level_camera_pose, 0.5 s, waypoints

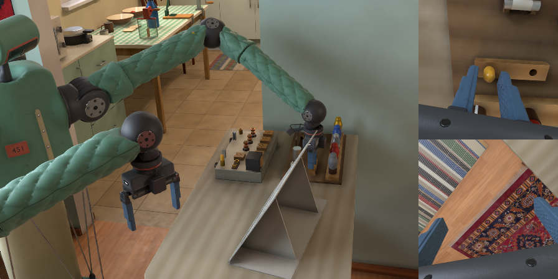R -175 643 944, 0 100 0, 79 0 62, 110. L 315 921 1614, -1 100 0, 44 0 90, 26. Base. Camera 972, -3 44 90, 100 8 0
R456661486500600500579500562110 L579730654499600500544500590026 B500500500

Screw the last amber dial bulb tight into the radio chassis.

L579733654500600500544500590009
